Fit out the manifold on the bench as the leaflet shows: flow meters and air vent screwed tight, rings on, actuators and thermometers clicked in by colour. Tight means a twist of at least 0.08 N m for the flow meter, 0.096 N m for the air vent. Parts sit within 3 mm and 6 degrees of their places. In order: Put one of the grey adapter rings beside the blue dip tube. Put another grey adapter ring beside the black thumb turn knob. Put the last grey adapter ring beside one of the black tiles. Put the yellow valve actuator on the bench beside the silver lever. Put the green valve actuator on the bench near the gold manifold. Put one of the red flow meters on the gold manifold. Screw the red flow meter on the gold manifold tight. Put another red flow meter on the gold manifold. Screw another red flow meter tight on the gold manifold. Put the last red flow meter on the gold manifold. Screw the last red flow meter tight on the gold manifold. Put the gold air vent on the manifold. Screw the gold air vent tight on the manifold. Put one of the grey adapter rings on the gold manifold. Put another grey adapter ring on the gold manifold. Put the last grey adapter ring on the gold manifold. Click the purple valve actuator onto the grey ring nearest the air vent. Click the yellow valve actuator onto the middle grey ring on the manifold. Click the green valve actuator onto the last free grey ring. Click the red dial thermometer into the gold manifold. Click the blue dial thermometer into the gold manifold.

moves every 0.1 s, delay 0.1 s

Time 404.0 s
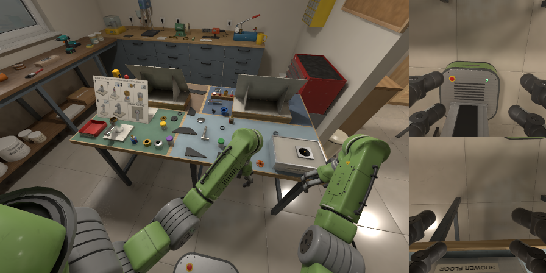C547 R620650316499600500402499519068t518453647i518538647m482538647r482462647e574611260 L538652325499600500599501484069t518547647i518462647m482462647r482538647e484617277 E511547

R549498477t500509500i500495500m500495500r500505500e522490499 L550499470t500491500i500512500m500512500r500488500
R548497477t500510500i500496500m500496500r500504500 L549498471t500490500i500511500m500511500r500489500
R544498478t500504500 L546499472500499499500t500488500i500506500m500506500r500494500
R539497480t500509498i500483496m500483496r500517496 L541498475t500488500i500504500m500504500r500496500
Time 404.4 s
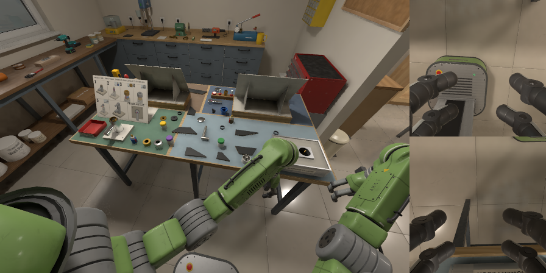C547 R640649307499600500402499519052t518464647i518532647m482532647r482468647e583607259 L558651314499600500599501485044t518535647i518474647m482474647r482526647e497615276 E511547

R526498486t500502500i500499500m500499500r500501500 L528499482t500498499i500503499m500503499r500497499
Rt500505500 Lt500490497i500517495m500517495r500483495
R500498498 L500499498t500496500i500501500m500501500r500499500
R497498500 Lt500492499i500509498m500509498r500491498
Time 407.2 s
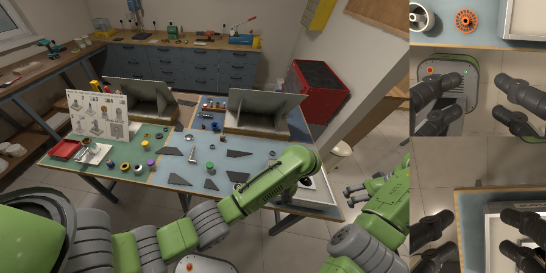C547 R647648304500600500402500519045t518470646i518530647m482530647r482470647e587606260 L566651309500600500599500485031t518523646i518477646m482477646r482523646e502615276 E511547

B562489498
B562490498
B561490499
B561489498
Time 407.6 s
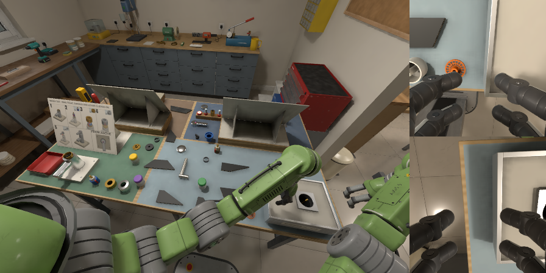C547 R646648304500600500402500519045t518470646i518530647m482530647r482470647e586606259 L566651309500600500599500485031t518523646i518477646m482477646r482523646e501615275 E511547

B559489498
B556490498
B553491499
B550491499
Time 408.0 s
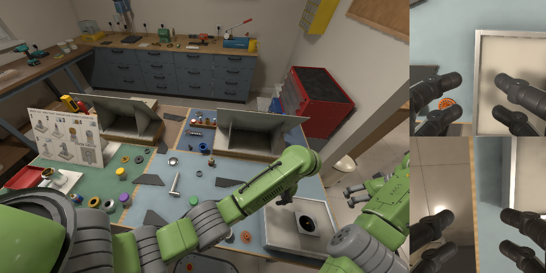C547 R646649303500600500402500519045t518470646i518530647m482530647r482470647e586606259 L566651309500600500599500485031t518523646i518477646m482477646r482523646e501615275 E511547

B546492499
B542493499
B538493499
B532494499
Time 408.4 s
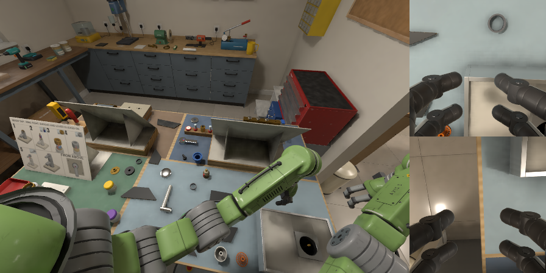C547 R646648303500600500402500519045t518470646i518530647m482530647r482470647e586606259 L566651309500600500599500485031t518523646i518477646m482477646r482523646e501615275 E511547

B527495499
B521497499
B515497499
B509498500
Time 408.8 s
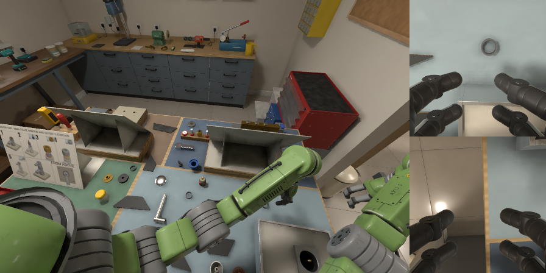C547 R646649303500600500402500519045t518470646i518530647m482530647r482470647e586606258 L565651308500600500599500485031t518523646i518477646m482477646r482523646e501615274 E511547

hold
hold
L499501499
L501511502
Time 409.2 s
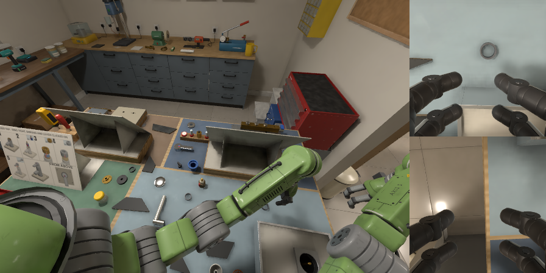C547 R646648304500600500402500519045t518470646i518530647m482530647r482470647e587606259 L566651309500600500599500485031t518523646i518477646m482477646r482523646e501616276 E511547

L504523506e503509503
L508536509e503508504
L510542510500501500500
L509539509
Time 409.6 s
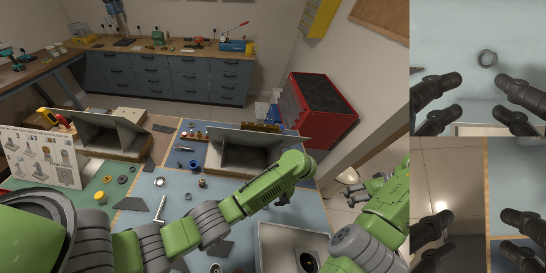C547 R646648304500600500402500519045t518470646i518530647m482530647r482470647e587606259 L569664312499600499599501485031t518523646i518476646m482477646r482524646e503619277 E511547

L507530506
L503517503501500498500
hold
hold
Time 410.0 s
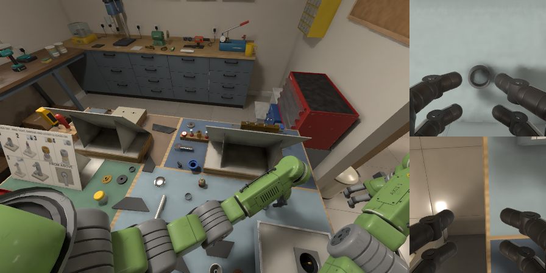C547 R646648304500600500402500519045t518470646i518530647m482530647r482470647e586606259 L571672314500600500599500484031t518523646i518476646m482477646r482524646e504621278 E511547

hold
hold
hold
L500511498
L500522497
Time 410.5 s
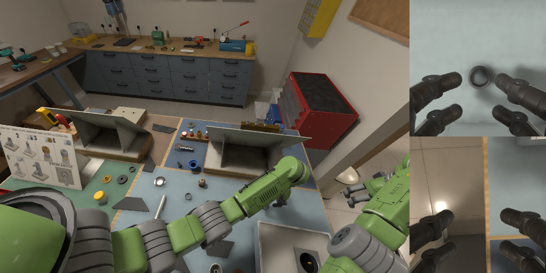C547 R646648304500600500402500519045t518470646i518530647m482530647r482470647e587606259 L571673315500600500599500484031t518523646i518476646m482477646r482524646e504622278 E511547

L499530496
L500529497
L499523498
L499514499
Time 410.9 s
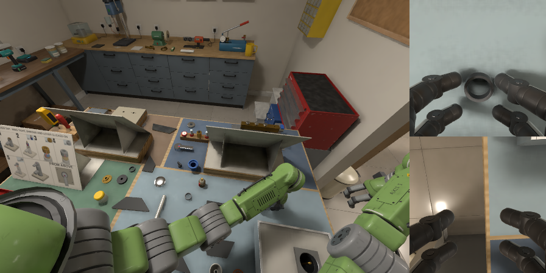C547 R646648304500600500402500519045t518470646i518530647m482530647r482470647e587606259 L572685314499600500599500484031t518523646i518476646m482477646r482524646e504625277 E511547

hold
L499502499
hold
hold
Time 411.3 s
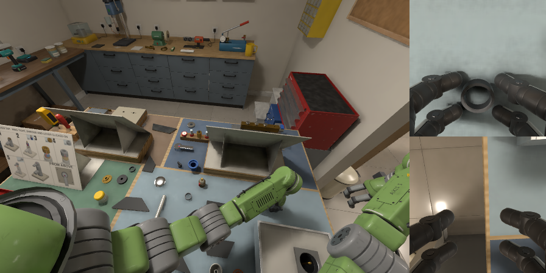C547 R647648304500600500402500519045t518470646i518530647m482530647r482470647e587606260 L572687314500600500599500484031t518523646i518476646m482476646r482523646e504625277 E511547

L498501499t500498500i500502500m500502500r500498500
Lt500492500i500508500m500508500r500492500
Lt500489500i500511500m500511500r500489500
Lt500490500i500511500m500511500r500489500
Lt500497499i500505499m500505499r500495499
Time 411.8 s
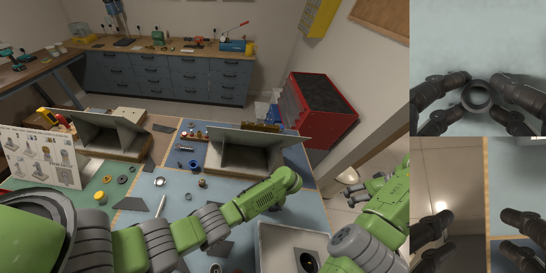C547 R647648304500600500402500519045t518470646i518530647m482530647r482470647e587606259 L572687314500600500599500484016t518515646i518483646m482483646r482516646e503625277 E511547

Lt500496498i500507497m500509497r500493497
Lt500493496i500510495m500512494r500490495
Li500509496m500511495
hold
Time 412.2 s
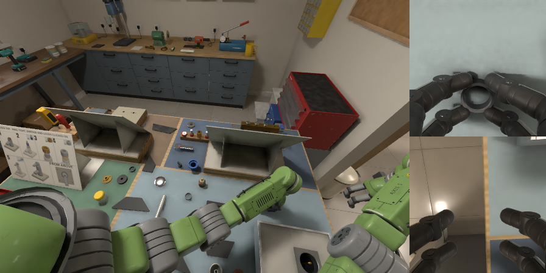C547 R647648304500600500402500519045t518470646i518530647m482530647r482470647e587606259 L572687314500600500599500484008t519512645i518488645m482488645r482513645e503625277 E511547

Lt500497499i500508497
L498497499
L499485499
L498469499t499496498
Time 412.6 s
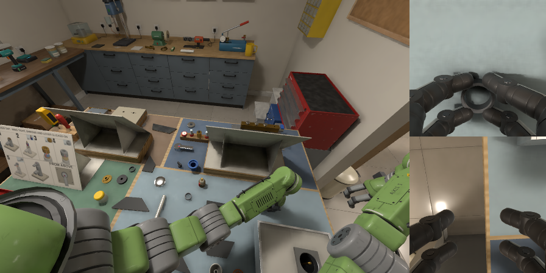C547 R646648304500600500402500519045t518470646i518530647m482530647r482470647e587606259 L571687313500600500599500484008t519512645i518488645m482488644r482513645e503625277 E511547

L493455498
L483452496
L468462493500497501500
L453477490500494501500
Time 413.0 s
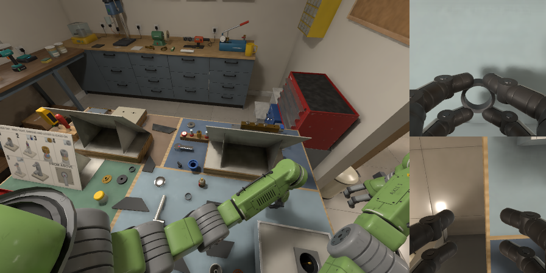C547 R646648304500600500402500519045t518470646i518530647m482530647r482470647e586606259 L567669312501600501599499484008t519512645i518488645m482488644r482513645e498624275 E511547

L444491489499493501500
L442497491499493501500
L442501498499493502500
L442501506499493502500
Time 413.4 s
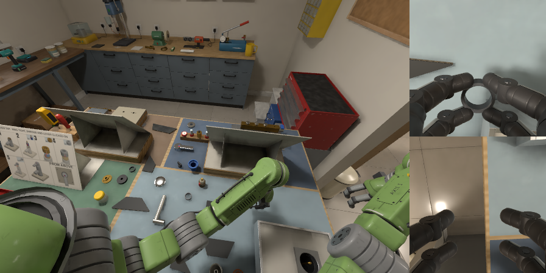C547 R647648304500600500402500519045t518470646i518530647m482530647r482470647e587606260 L546666309502600501600498494008t519512645i518488645m482488644r482513645e481628268 E511547

L444501516500493502500
L447500524500493501500
L450500530500493501500
L451499534500494501500
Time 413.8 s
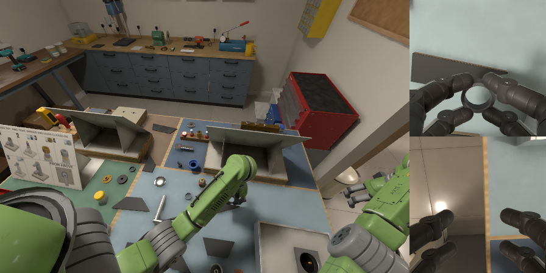C547 R647648304500600500402500519045t518470646i518530647m482530647r482470647e587606260 L524666316501600500600499504008t519512645i518488645m482488644r482513645e469629266 E511547

L452500535500494502500
L452500535500494501500
L452500535500493501500
L452499535500493501500
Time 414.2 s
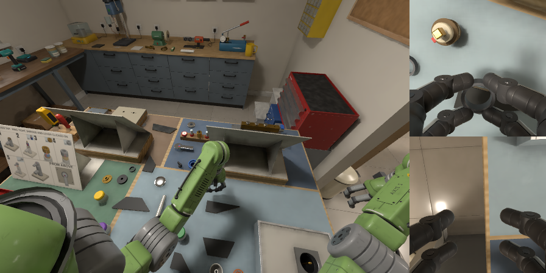C547 R647648304500600500402500519045t518470646i518530647m482530647r482470647e587606259 L504666330501600500599499513008t519512645i518488645m482488644r482513645e465628269 E511547

L452499535501494501500
L454499537501494501500
L465500542501494501500
L477499548501494501500
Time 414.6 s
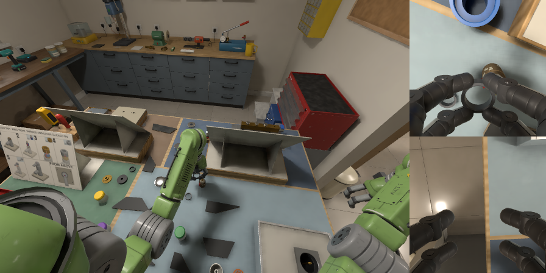C547 R647648304500600500402500519045t518470646i518530647m482530647r482470647e587606259 L486666345500600499598500522008t519512645i518488645m482488644r482513645e463626277 E511547

Re500501501 L488499554501494500500e505480544
L494500557501493500500
L497502557501493500500
L497508553502493500500
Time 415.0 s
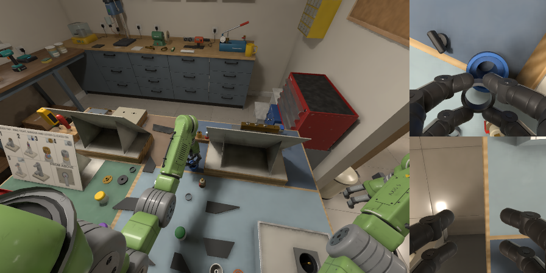C547 R647649304500600500402500519045t518470646i518530647m482530647r482470647e587608259 L481668367500600498595501530008t519512645i518488645m482488644r482513645e465619297 E511547

L498522541
L498539525502498500500
L499542510e501513507
L499534502e500514501
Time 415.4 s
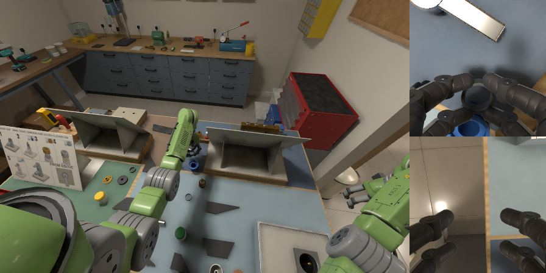C547 R647649303500600500402500519045t518470646i518530647m482530647r482470647e587608259 L480679382499600498594501535008t519512645i518488645m482488644r482513645e466619307 E511547

L500524499
L500515499
L500508499
hold
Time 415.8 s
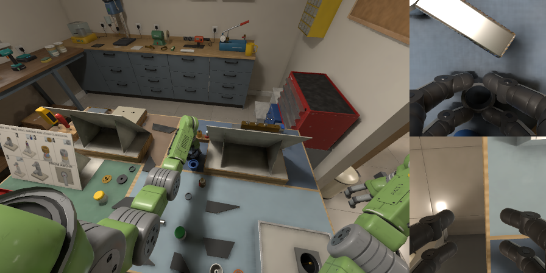C547 R647647303500600500402500519045t518470646i518530647m482530647r482470647e587606259 L481686382500600500594501535008t519512645i518488645m482489644r482512645e466620306 E511547

hold
hold
hold
Li500507497m500507498
Lt499500499i500503498m500502499r500496498
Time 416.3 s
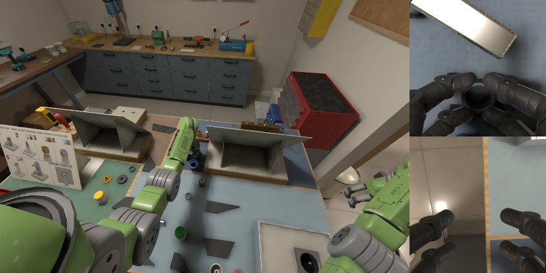C547 R647647303500600500402500519045t518470646i518530647m482530647r482470647e587606259 L481687382500600500594500535008t519512645i518488645m482489644r482512645e466621306 E511547

Lt499507501i500494501m500494502r500505501
Lt499511502i500489502m500488503r500511502
Lt499511502i500488502m500487502r500511501
Lt500509501i500490501m500490501r500511501
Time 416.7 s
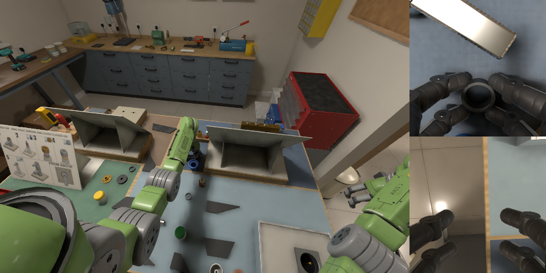C547 R647647303500600500402500519045t518470646i518530647m482530647r482470647e587606259 L481686382500600500594500535026t518521646i518480646m482480646r482520646e466620306 E511547

Lt500504501i500496501m500493501r500508501
Lt500503501m500495501r500502501
L499498499t500499500i500501500m500499500r500499500
L499486499t500494498i500508498m500509498r500491498
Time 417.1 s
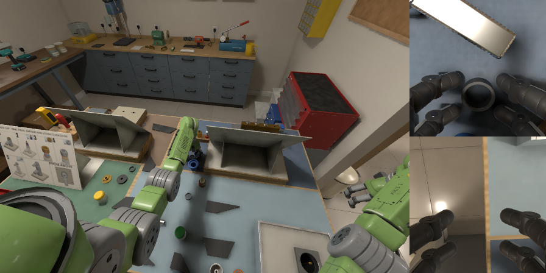C547 R647648304500600500402500519045t518470646i518530647m482530647r482470647e587606259 L481686382500600500594500535034t518526647i518476647m482474647r482525647e466620306 E511547

L499471498500499500500t500498500i500501500m500502500r500499500
L499455492500498500500i500499500
L499450482500494500500t500502501
L498460471500481500500
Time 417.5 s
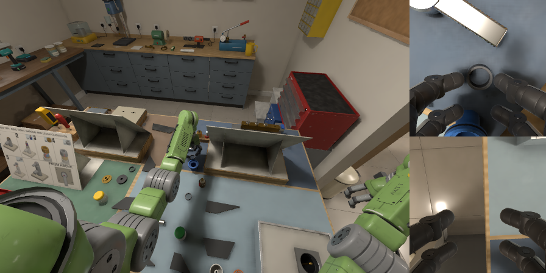C547 R647647303500600500402500519045t518470646i518530647m482530647r482470647e587606259 L481671379500600501592500539030t518523647i518477646m482477647r482523647e465618303 E511547

L498477461499467500500
L499491453498459500500
L499498448498456500500
L499502445498456500500e493514456
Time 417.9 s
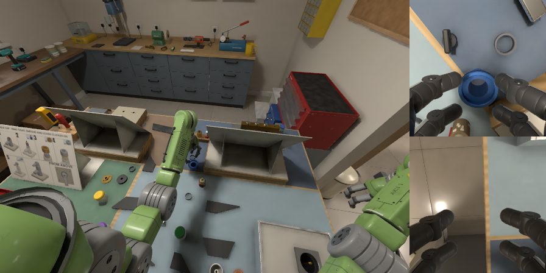C547 R647647304500600500402500519045t518470646i518530647m482530647r482470647e588606259 L481664362500600501560499580031t518524647i518476646m482476647r482524647e463623289 E511547

L498502443499456500500
L498500443499457500500
L498500444498457500500
L499502448498457500500
